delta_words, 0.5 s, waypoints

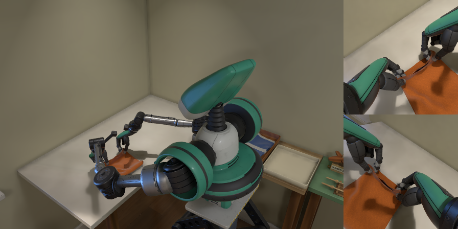R -269 1036 1333, 2 95 -31, -90 15 41, 0, tips 16 41 123, 24 56 125, 6 55 124, -10 43 56, -22 42 51. L -348 1035 1238, 30 95 6, 64 -15 -75, 0, tips 16 -40 124, 24 -54 126, 6 -56 125, -10 -43 57, -22 -42 52. Base. Camera 1072, 0 51 86, 100 0 0

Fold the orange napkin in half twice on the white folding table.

R left 2 down 3 away 2 tipnear 1 cw 1 tipright 1t500512496i499493498m500494497r500500500l500500500 L left 2 down 3 away 1 ccw 1 tipright 1t500492498i498504498m499504498r500500500l500500500 B500500500
